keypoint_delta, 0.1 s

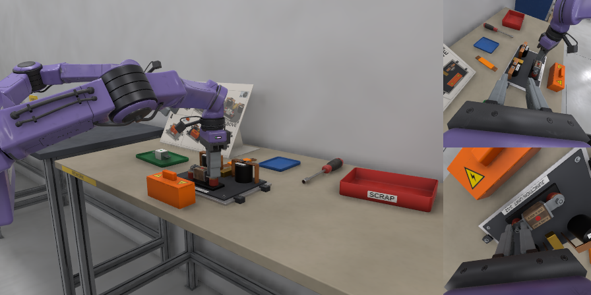R -29 319 968, 0 100 0, -32 0 95, 17. L -173 175 1190, 71 58 -40, -49 -1 -87, 40. Base. Camera 381, -1 25 97, 100 2 0

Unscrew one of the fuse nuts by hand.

R500499500476500496524500505 L500500500 B500500500
